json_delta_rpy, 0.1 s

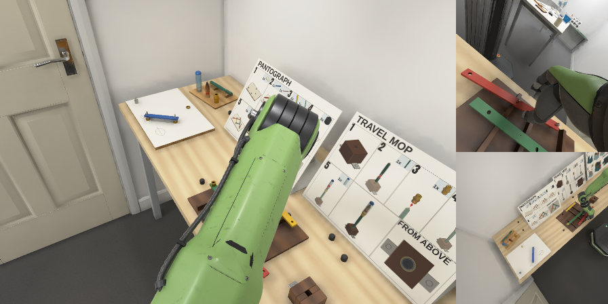R 424 -407 65, 0 0 -100, -21 98 0, 36, tips 15 21 124, 21 72 125, 4 72 125, -12 73 122. Base. Camera -48 -175 755, 69 -34 -64, -45 -90 0

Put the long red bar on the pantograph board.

{"arm": {"position": {"x": 0.2, "y": 0.3, "z": -8.6}, "grip": 0.37}}
